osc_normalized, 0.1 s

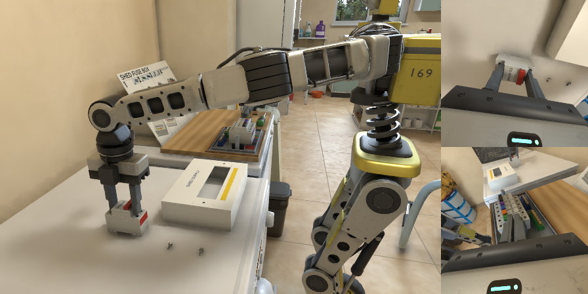R 440 -92 951, 3 93 -36, 100 -3 1, 3. L 499 541 912, 0 0 -100, -99 -16 0, 45. Base. Camera 100 948 1277, 36 -85 -39, -92 -39 -1

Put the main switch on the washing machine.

[0.000, 0.000, 0.000, 0.000, 0.000, 0.000, 0.89, 0.000, 0.000, 0.000, 0.000, 0.000, 0.000, 0.37, 0.000, 0.000, 0.000]
